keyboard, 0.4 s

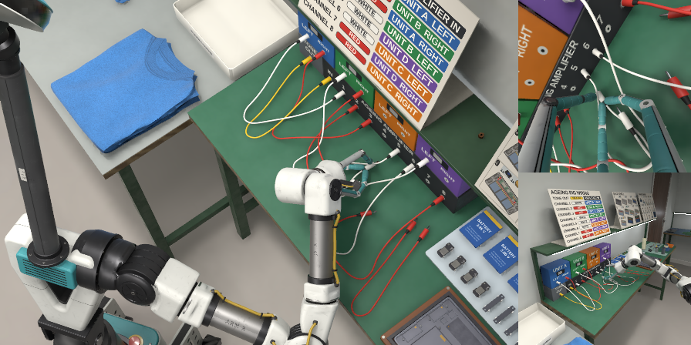R 101 1811 934, 54 69 47, -53 72 -45, 12, tips 0 -24 200, 7 2 197, -6 -2 196. Base. Camera 1829, -8 89 46, 100 9 0

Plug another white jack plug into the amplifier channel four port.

> r1 z4
